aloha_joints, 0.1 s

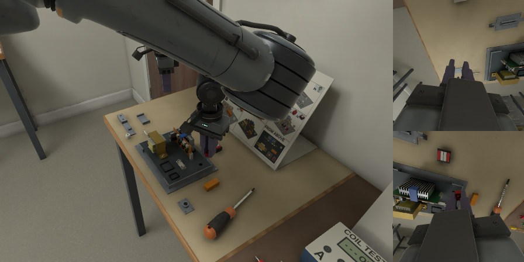R joints 55 23 -91 83 -69 -30 120, 405 -97 73, 0 0 -100, 42 -91 0, 13. L joints 42 36 -60 87 -83 -37 107, 441 214 118, 0 -1 -100, -36 -93 1, 20. Torso joints 657. Base. Camera 47 -577 630, 43 65 -63, 84 -55 0
[0.728, 0.625, -1.054, 1.510, -1.456, -0.641, 1.873, 0.22, 0.955, 0.402, -1.595, 1.456, -1.208, -0.524, 2.096, 0.14, 0.657, 0.000, 0.000, 0.000]

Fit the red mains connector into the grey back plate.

[0.728, 0.625, -1.054, 1.511, -1.456, -0.642, 1.874, 0.22, 0.905, 0.450, -1.572, 1.559, -1.230, -0.587, 2.269, 0.08, 0.657, 0.000, 0.000, 0.000]
